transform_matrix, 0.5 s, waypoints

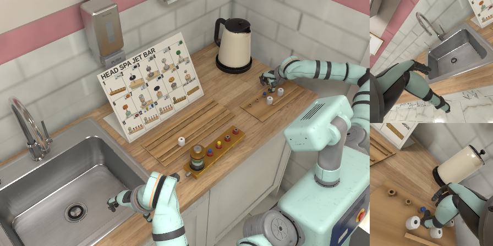R 541 -365 68, 1 1 -100, 97 -24 1, 17, tips 14 19 91, 14 60 91, 6 37 62. L 356 478 272, 0 1 -100, -91 -42 -1, 81, tips 13 10 103, 18 -89 104, 3 -90 105. Base. Camera -89 690 1118, 50 -46 -73, -68 -73 -1
right matrix: 0.236 0.972 0.008 0.541 0.972 -0.236 0.011 -0.365 0.013 0.005 -1.000 0.068; gripper: 0.017; thumb: 0.014 0.019 0.091; index: 0.014 0.060 0.091; middle: 0.006 0.037 0.062
left matrix: 0.419 -0.908 0.005 0.356 -0.908 -0.419 0.006 0.478 -0.004 -0.007 -1.000 0.272; gripper: 0.081; thumb: 0.013 0.010 0.103; index: 0.018 -0.089 0.104; middle: 0.003 -0.090 0.105
base: 0.000 0.000 0.000

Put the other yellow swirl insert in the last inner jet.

right matrix: 0.392 0.920 0.002 0.551 0.920 -0.392 0.005 -0.432 0.005 0.000 -1.000 0.044
left matrix: 0.419 -0.908 0.005 0.356 -0.908 -0.419 0.007 0.477 -0.004 -0.007 -1.000 0.272
